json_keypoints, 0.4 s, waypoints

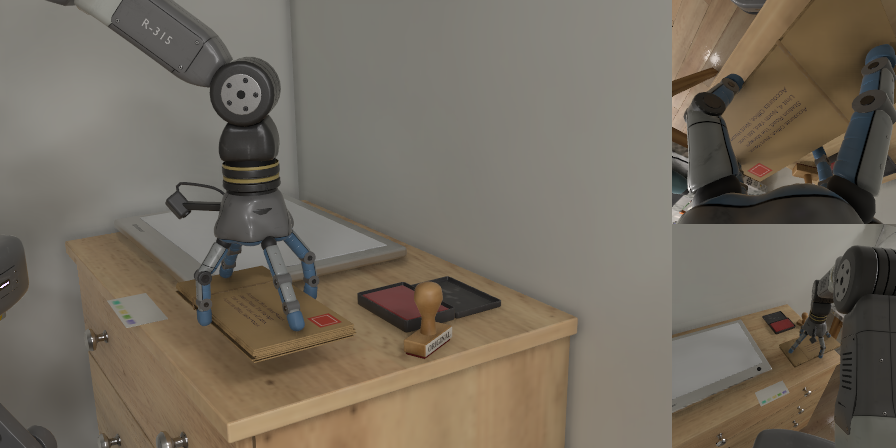R 459 93 61, 0 -1 -100, 71 70 -1, 109, tips 0 -61 124, 93 0 111, 0 61 123, -92 0 112. Camera 765 -674 385, -26 92 -28, 96 26 -3
{"arm": {"points": [458.7, 94.2, 180.5, 412.7, 47.5, 61.1, 504.3, 138.3, 60.0], "thumb": [0.0, -61.3, 123.9], "index": [93.0, 0.0, 111.1], "middle": [0.0, 61.2, 123.5], "ring": [-91.7, 0.0, 112.4]}}

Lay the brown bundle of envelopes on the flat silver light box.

{"arm": {"points": [400.2, 232.5, 178.8, 360.8, 189.8, 59.2, 439.4, 273.0, 58.4], "thumb": [0.0, -50.3, 125.2], "index": [88.5, 0.0, 114.6], "middle": [0.0, 44.0, 124.6], "ring": [-87.2, 0.0, 115.8]}}
